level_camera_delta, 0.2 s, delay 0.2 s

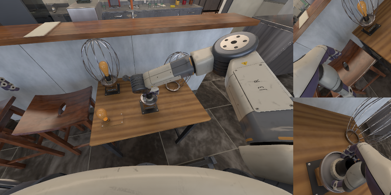R 13 488 405, 0 100 -1, 56 1 83, 64, tips 15 7 124, 21 86 125, 4 86 126, -12 87 121, -28 89 109. L -501 264 200, 0 100 0, 2 0 -100, 96, tips 15 12 123, 21 -106 124, 4 -106 125, -13 -107 122, -28 -104 102. Base. Head -1 51. Camera 601, 0 78 63, 100 0 0

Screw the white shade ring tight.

R500500498500399500500t500499500i500500500m500500500r500500500l500500500 L500500500 B500500500
